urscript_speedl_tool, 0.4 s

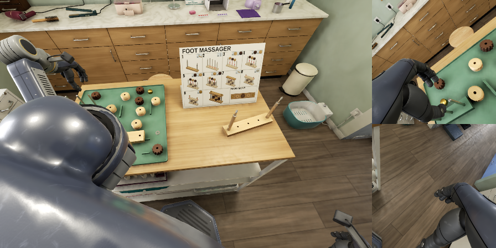R 410 558 -49, -19 98 -8, 91 21 35, 96, tips 15 -12 123, 21 106 124, 4 106 125, -13 107 122, -28 104 102. L -453 431 506, 0 100 0, 6 0 -100, 44, tips 15 -17 124, 24 -78 126, 6 -75 125, -10 -40 66, -21 -39 60. Base. Head 33 56. Camera 1496, 0 83 56, 100 0 0

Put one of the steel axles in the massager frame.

speedl(in_tool([0.000, 0.000, 0.000, 0.00, 0.00, 0.00]), a=5) # right
rq_move(0) # right
set_thumb([0.000, 0.000, 0.000]) # right
set_index([0.000, 0.000, 0.000]) # right
set_middle([0.000, 0.000, 0.000]) # right
set_ring([0.000, 0.000, 0.000]) # right
set_little([0.000, 0.000, 0.000]) # right
speedl(in_tool([-0.154, 0.014, 0.036, 0.00, 0.00, -0.07]), a=5) # left
rq_move(174) # left
set_thumb([0.000, -0.012, 0.000]) # left
set_index([0.000, 0.019, 0.000]) # left
set_middle([0.000, 0.013, 0.000]) # left
set_ring([0.000, 0.000, 0.000]) # left
set_little([0.000, 0.000, 0.000]) # left
set_base([0.000, 0.000, 0.000])
set_head([0.00, 0.00])
